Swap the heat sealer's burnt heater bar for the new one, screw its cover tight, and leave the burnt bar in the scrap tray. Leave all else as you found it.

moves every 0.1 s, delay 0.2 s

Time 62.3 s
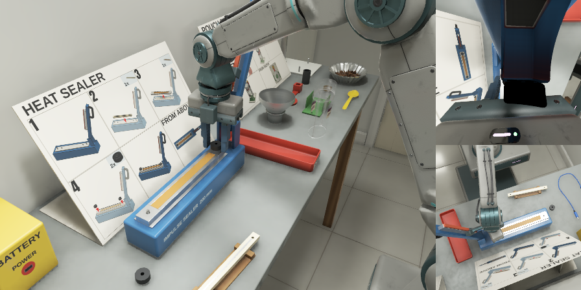C535 R499617418500600499591500459034e553523359

R500500500501556500500
R500500500500536500500
R500500500500511500482
R500500500500480500500
R500499499500455500500e510499508
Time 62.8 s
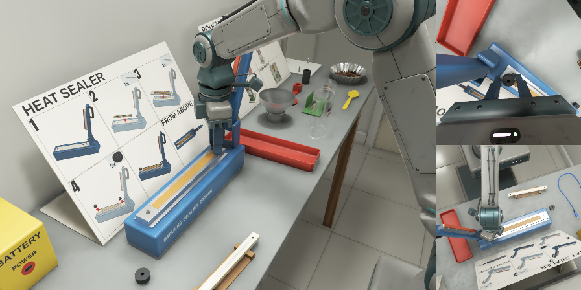C535 R499617418500600500520500402034e549523355

R500499500500442500500
R500499500500440500500
R500499500500440500500
R500499500500440500500
R500499500500440500500
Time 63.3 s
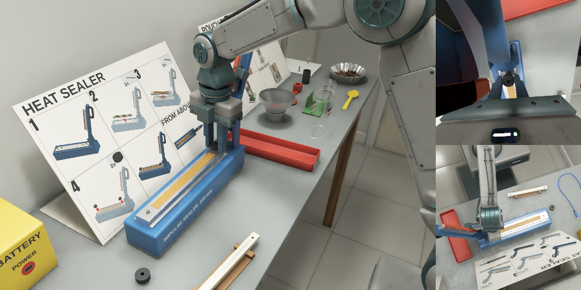C535 R499617418500600500579500439026e552523358

R500499500499444500500
R500499500500464500500
R500499500500489500515
R500499501500520500509
R500499501500544500500
